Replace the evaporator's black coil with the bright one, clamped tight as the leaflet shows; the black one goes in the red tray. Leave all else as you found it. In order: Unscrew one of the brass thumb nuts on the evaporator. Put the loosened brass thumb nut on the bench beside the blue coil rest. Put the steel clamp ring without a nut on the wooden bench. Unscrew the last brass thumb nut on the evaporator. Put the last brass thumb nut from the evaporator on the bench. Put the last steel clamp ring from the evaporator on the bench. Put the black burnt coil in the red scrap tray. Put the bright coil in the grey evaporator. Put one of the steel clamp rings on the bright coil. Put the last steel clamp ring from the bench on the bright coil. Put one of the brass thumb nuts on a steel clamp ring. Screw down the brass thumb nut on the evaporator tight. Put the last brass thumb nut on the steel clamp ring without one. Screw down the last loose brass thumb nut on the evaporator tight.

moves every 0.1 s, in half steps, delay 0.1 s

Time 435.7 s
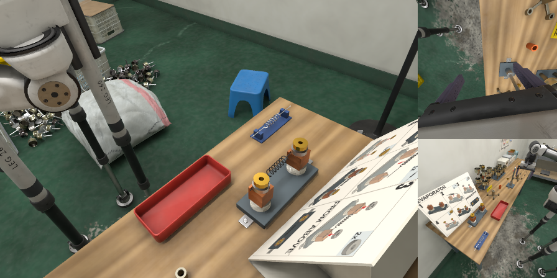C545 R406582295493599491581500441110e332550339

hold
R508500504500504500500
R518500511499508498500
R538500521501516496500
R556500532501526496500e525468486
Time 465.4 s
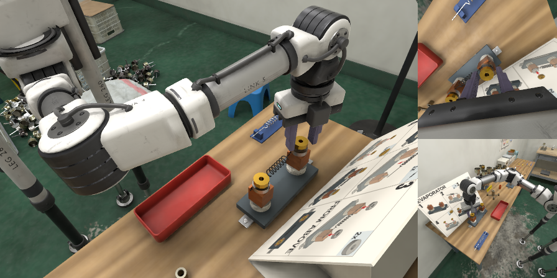C545 R535609351500600500599500517039e454562313

R500500500500612500500e497480503
R500500500500612500500
R500498500501612502500e497476505
R500500500503612501500e498492501
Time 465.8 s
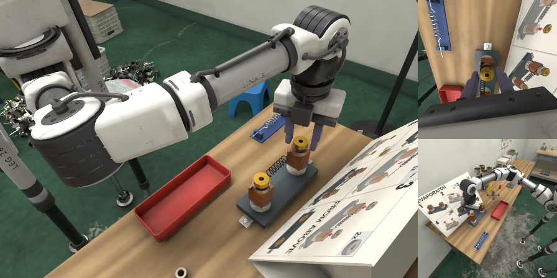C545 R535609351500600500581500441039e454559313

R500500500500612500500
R500502500501612502500
R500500500501612502500e497480505
R500500500502612499500
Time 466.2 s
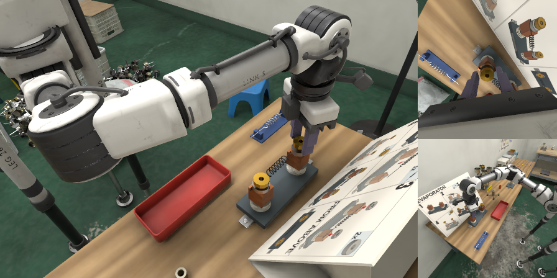C545 R535609351500600500514500401039e454557314

R500500500500612500500e493476504
R500500500500612500500
R501500502500612500500e496474508
R500500500502612499500
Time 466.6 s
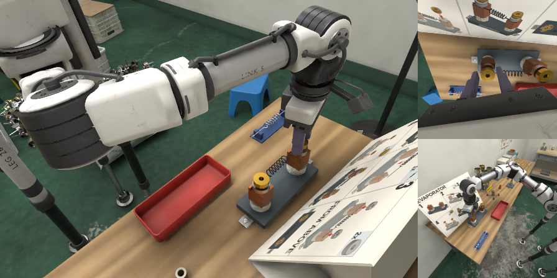C545 R535609351500600499438500421039e453552315

R500500500503612501500
R500500500503612501500e501512496
R500500500500612500500
R500500500500612500500
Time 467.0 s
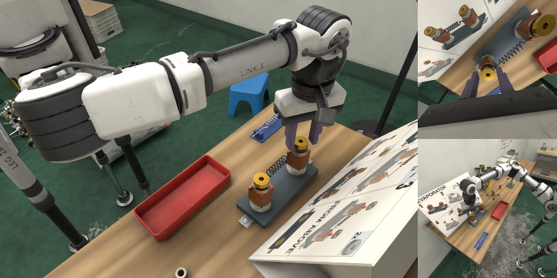C545 R535609351500600500400500500039e453551315

R500498500500612500500
R500498500502606499479
R500500500501568502500e497486505
hold
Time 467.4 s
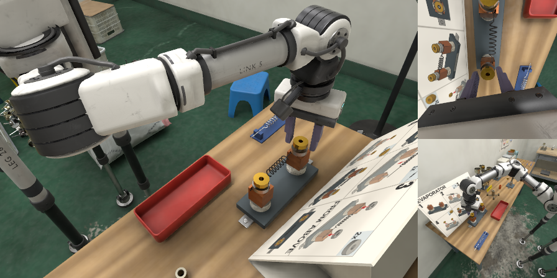C545 R535609351500600500421500561039e452549316

R501500502500502500500
hold
hold
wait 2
R501500497499456498500
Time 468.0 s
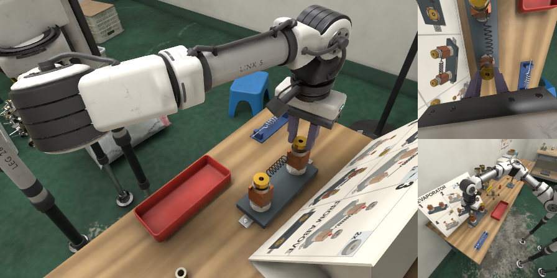C545 R535609351500600500423500564027e452548316

R501500497499410498500e502518493
R501500497499388498500
R501500497499388498500e502522493
R501500497499386498500
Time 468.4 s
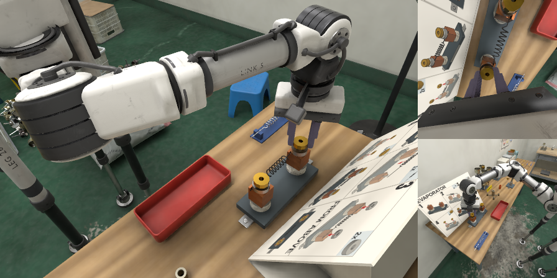C545 R535609351499600500402499519027e453551315

R503500497499386498500e502522493
R503500497499386498500
R503500497499386496500e500518494
R503500497499386496500
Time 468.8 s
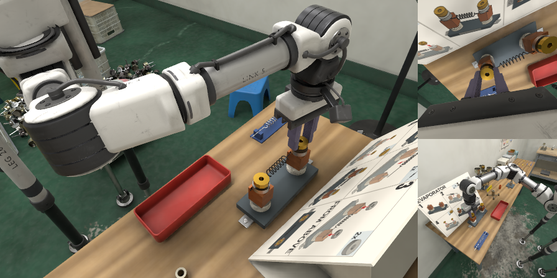C545 R535609351499600500418499443027e454556314

R504500499501386497500e501518496
R506500498501386497500
R506500498501386497500e501514497
R506500498501386497500
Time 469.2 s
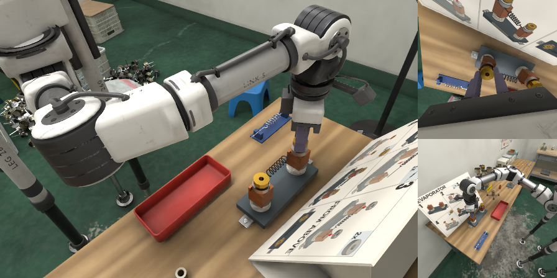C545 R535609351499600500484500401027e454559313

R504500499501386496500
R504500501501386496500e503518497
R504500501501388497500
R504500501499386498500e502512499
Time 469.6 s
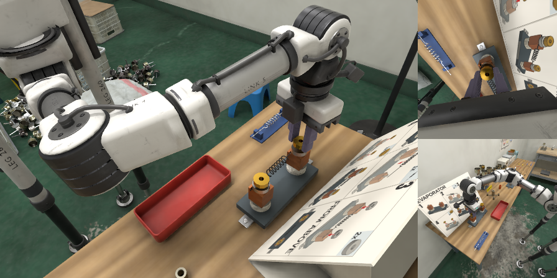C545 R535609351499600500560500420027e455563313

R504500501499386498500
R503498501501386497500e502508499
R503498501501386497500
R503496501499386498500e502510499
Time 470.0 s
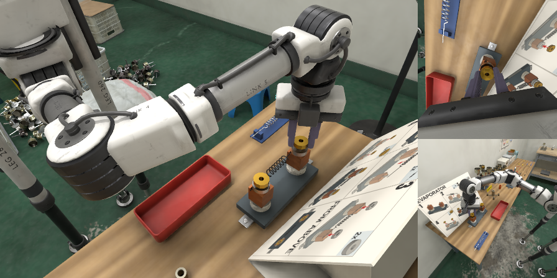C545 R535609351499600500599501487027e455566313

R501496502499394498500
R501496502499432498500
R500496500500472500500
hold
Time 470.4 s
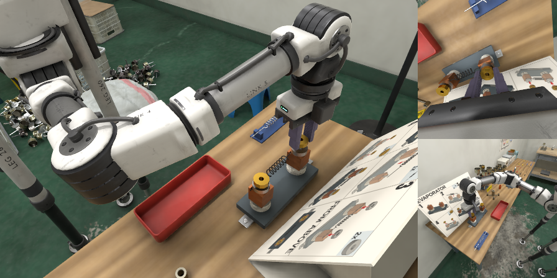C545 R535608351500600500585500553027e456568313

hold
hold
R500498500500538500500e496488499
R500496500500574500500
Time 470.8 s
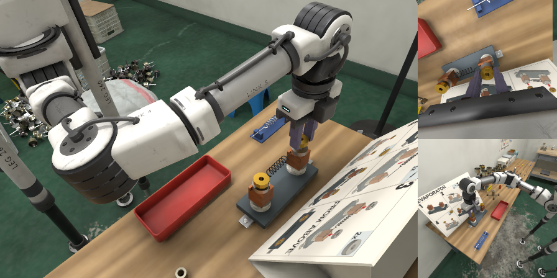C545 R535608351500600500583500555027e456568313

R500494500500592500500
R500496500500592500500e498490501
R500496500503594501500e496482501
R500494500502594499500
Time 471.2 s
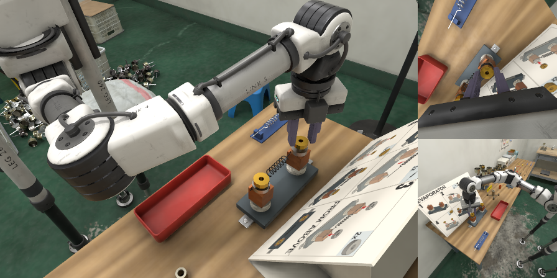C545 R535607351500600499600500500031e455565313

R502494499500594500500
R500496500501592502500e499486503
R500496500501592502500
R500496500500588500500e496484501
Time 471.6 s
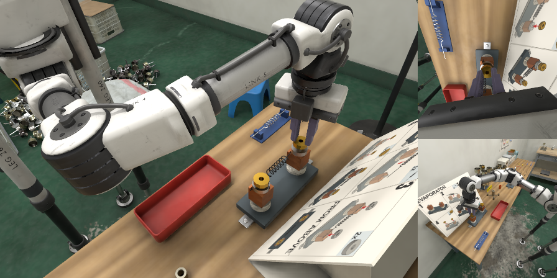C545 R535606351500600500579500438018e455562313

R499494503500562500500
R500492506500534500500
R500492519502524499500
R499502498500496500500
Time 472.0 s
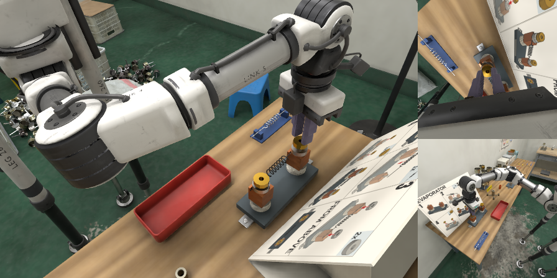C545 R535604352500600499541499409018e455560314

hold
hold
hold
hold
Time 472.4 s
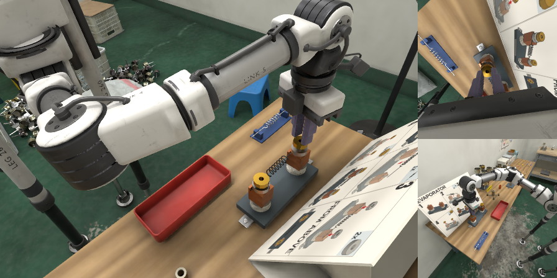C545 R535605351500600499545499410018e455560314

R500500500500540500528e498492501
R500500500500582500500
R500498500500604500500e494482502
R500498500502606499500e495478504
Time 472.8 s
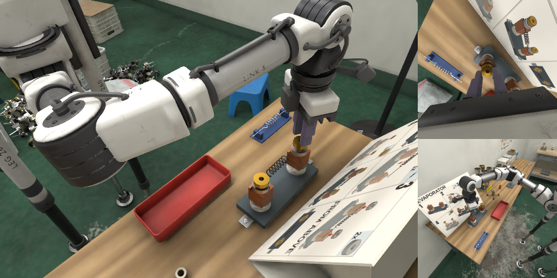C545 R535605351500600499509499400031e454559314

R500498500502606499500
R500498500502604499500e497482503
R500498500501604502500
R500498500501604502500e498476507
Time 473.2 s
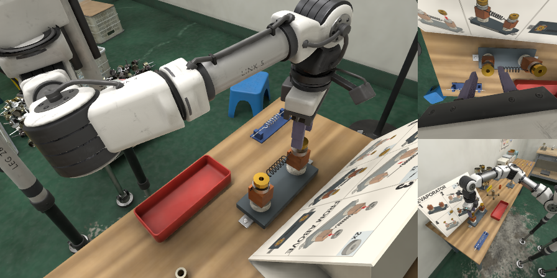C545 R535604351500600499439500421046e453555314

R501498502500606500500
R500498500500606500500e494474506
R500498500502604499500
R502498499502604499500e497500499
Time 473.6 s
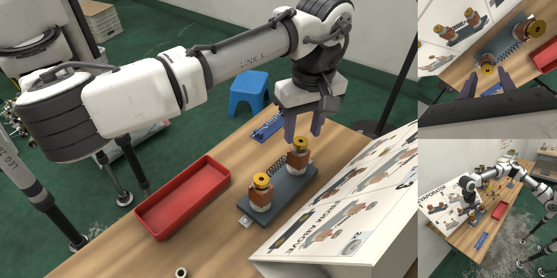C545 R535604351500600499401500484046e453550316

R500500500500606500500
R500500500500598500500
R500498500500562500500
R500498500500526500500
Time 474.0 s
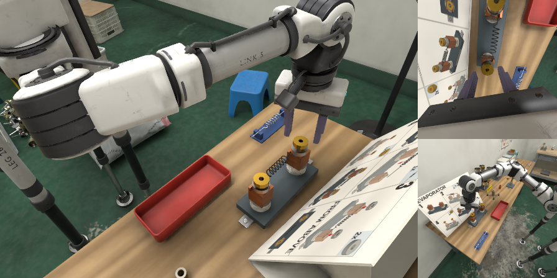C545 R535604351500600499415500552046e453549316

hold
hold
hold
R502510499
R501522497
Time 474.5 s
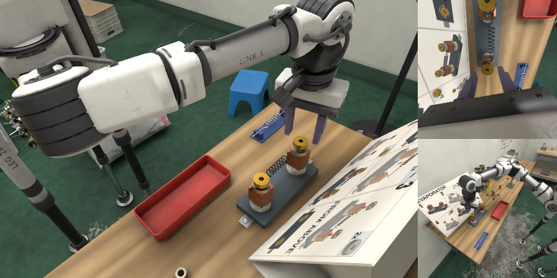C545 R535604351500600499417500556046e453549316

R501526497
R501522497
R500514500
hold
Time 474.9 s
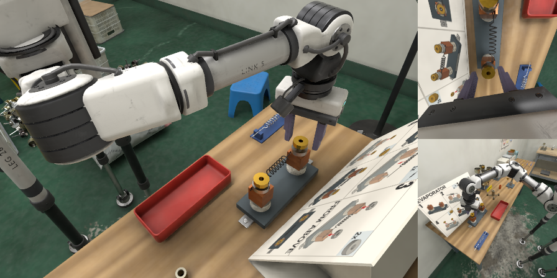C545 R535608351500600499417500556046e453551315

hold
R500500500500500500472
hold
hold
hold
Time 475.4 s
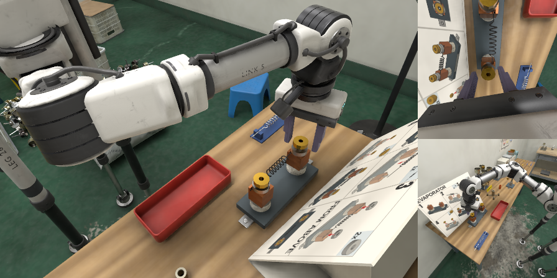C545 R535609351500600499417500556042e453552315

hold
hold
hold
hold
R503500497499458498500
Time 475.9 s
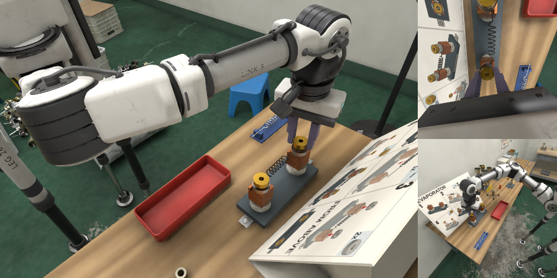C545 R535609351499600499417500556028e453552315

R503498497499418498500e501514496
R503500495499398498500
R503500495499396498500e503516495
R505500494499396498500
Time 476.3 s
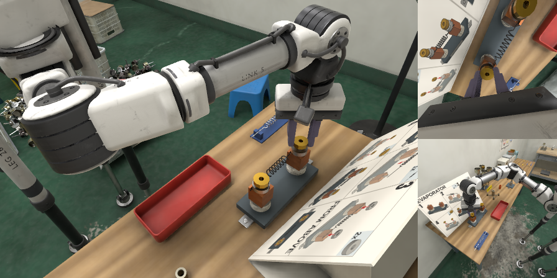C545 R535609351500600500400500495027e453555314

R505500494499396498500e503516497
R505500496497396499500
R505500496497396499500e504514499
R505498496499394498500
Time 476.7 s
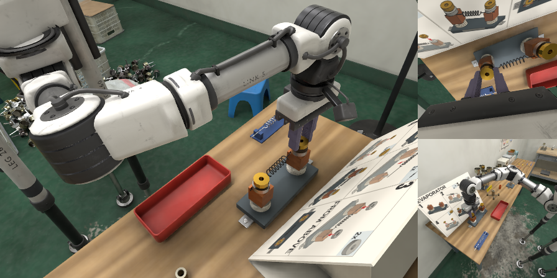C545 R535609351499600500423499436027e454558314

R505498496499394496500e503516497
R505500496499396496500
R507500496499396496500e502508499
R508498498499396498500e502510499
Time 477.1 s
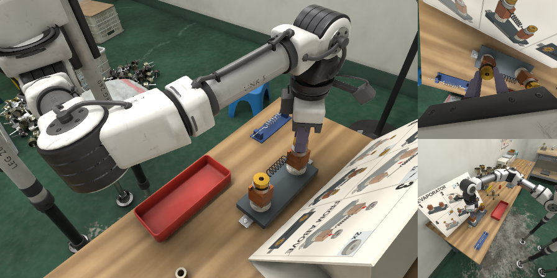C545 R535609351499600500487500401027e454562313

R508496498499396498500e502510499
R506494498499396496500e502508499
R506494498499402496500
R506494500499436496500
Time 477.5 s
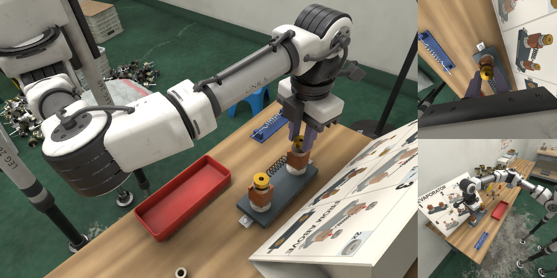C545 R535608351499600499557500418027e455563313

R502496499500474500500
hold
hold
hold
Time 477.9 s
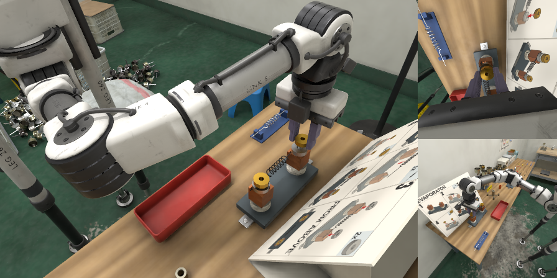C545 R535608351500600499572500431027e455565313

R500494500500506500500
R501488502500512500500
R500484506500520500500
R498484513500528500500e504486505
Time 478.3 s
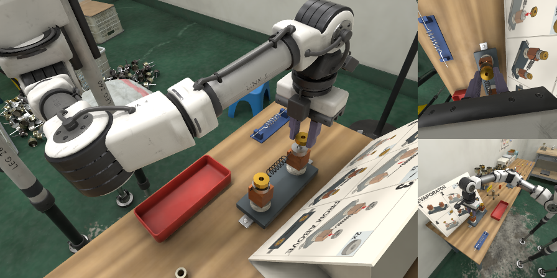C545 R535606351500600499566500425027e456563314

R497488524500534500500e504484507
R498496534500538500500e507488508
R498500540502538499500e512492511
R498502540502538499500e512492511
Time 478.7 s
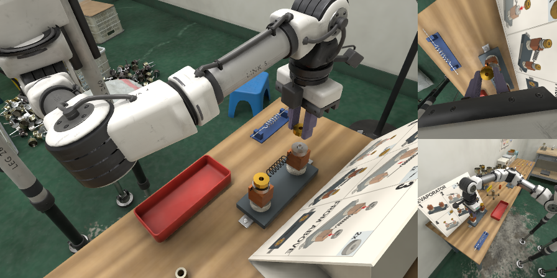C545 R535604356500600499548499412027e456561315

R498500539500538500500
R498500539501538502500
R496502541501538502500
R496504539500538500500
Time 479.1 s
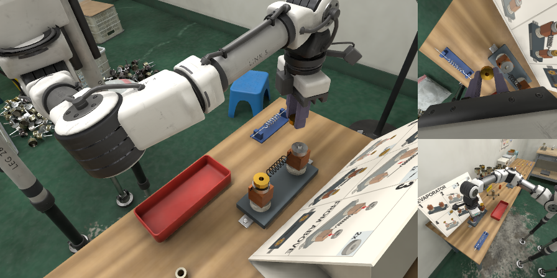C545 R535604365500600500522500402027e459560317

R497504537502538499500
R498508534502538499500e509492510
R499512530500538500500e509492510
R499516523500538500500e507492508
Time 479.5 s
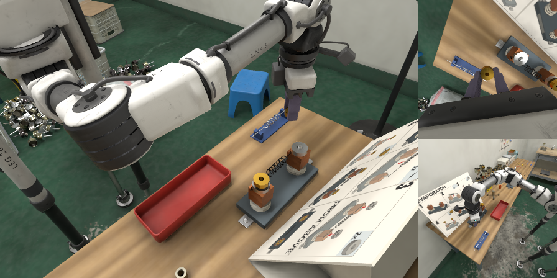C545 R534606372500600500495500400027e461559319

R500520519502538499500e506502505
R499524515500538500500e506504505
R500526513500538500500e505506503
R499530509500538500500e504508501
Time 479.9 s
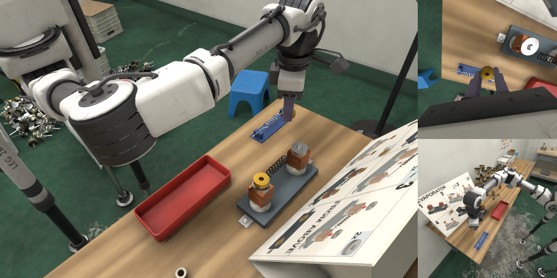C545 R534610376500600500467500405027e463559321

R499534504502538499500e501510497
R501538502502538499500
R500540500501538502500
R500536500500536500500
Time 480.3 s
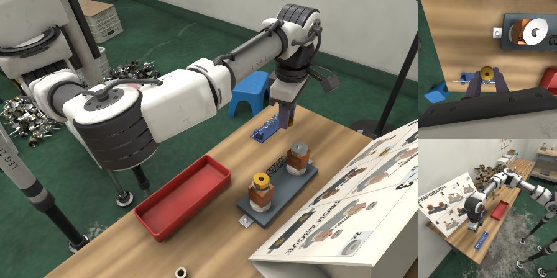C545 R534619377500600500440500420027e464561320

R500530500500530500500
R500526500500522500500
R500532500500512500500e502510499
R500542500e501516497
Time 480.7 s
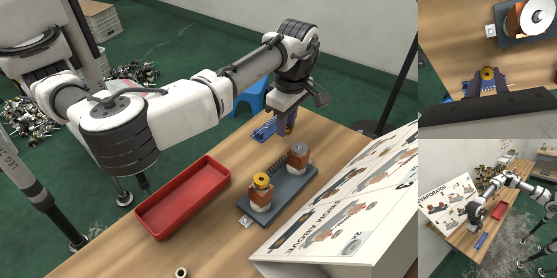C545 R534624377500600500428500431027e464563320

R500540500e501516497
R500530500e502512499
R500516500
hold
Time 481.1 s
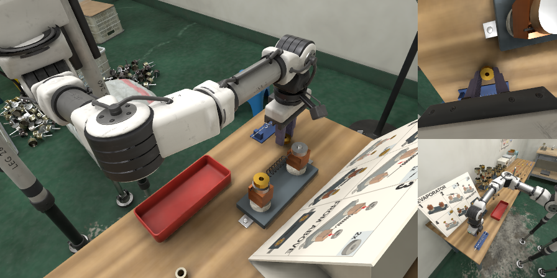C545 R534631377500600500428500431027e464566320

hold
R500502500500500500521
hold
hold
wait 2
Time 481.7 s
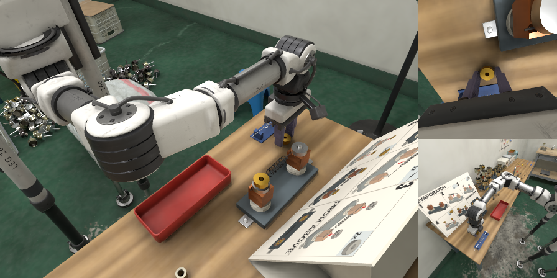C545 R534632377500600500428500431048e464566320

R500500500
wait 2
R500482500
R500462500
R501432497496492495500
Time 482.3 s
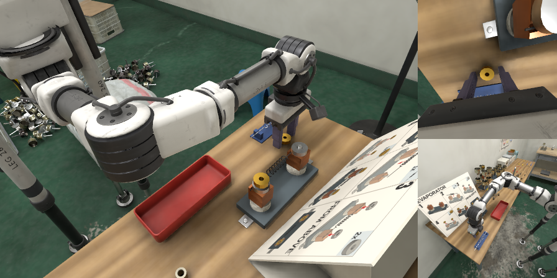C545 R534630377500600500428500431048e464565320

R503414495492484488500e485448500
R505406488488480483500e479440498
R505414475486478481500e471444495
R505440450486476481500
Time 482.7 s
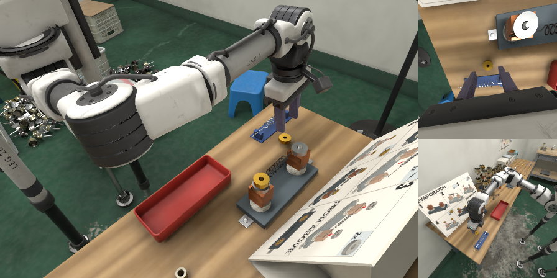C545 R534615376508600495434502425048e461557320

R504464427486476481500
R505484410486478481500
R504496408486480483500
R504502425490484488500e450502470
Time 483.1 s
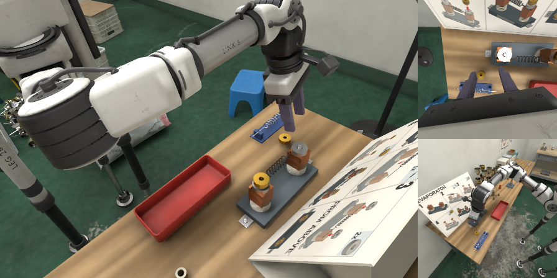C545 R535606362522597488448501415048e451553314

R503502449493490492500e464500480
R500500475
hold
R500500500500500500500
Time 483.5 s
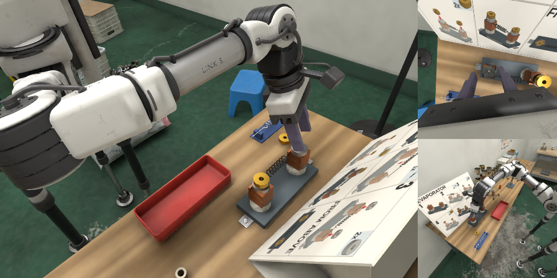C545 R536606351530594485455500411048e444553309

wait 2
R501514502
R501528502
R501534502
R498530501
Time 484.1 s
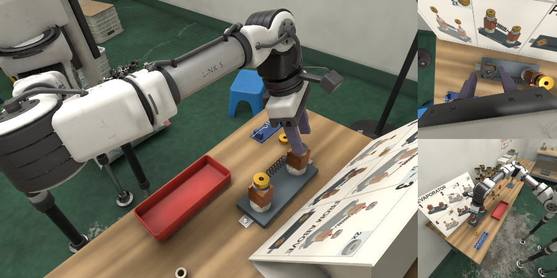C545 R536608351530594485455500411048e444555309

R498518501
hold
hold
R500500500500500500470
